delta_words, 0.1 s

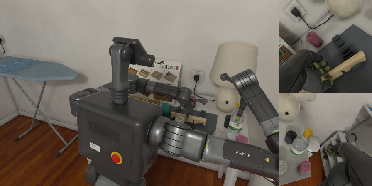R 453 506 692, 0 100 0, 88 0 47, 96, tips 15 -12 123, 21 106 124, 4 106 125, -13 107 122, -28 104 102. L 268 690 948, 0 100 0, -40 0 -92, 17, tips 15 -31 124, 23 -62 125, 6 -64 126, -10 -40 66, -21 -39 60. Camera 738, -2 48 88, 100 4 0

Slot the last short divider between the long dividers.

R right 0t500500500 L down 3 close 1t500500500i500500500m500500500r500500499l500500499
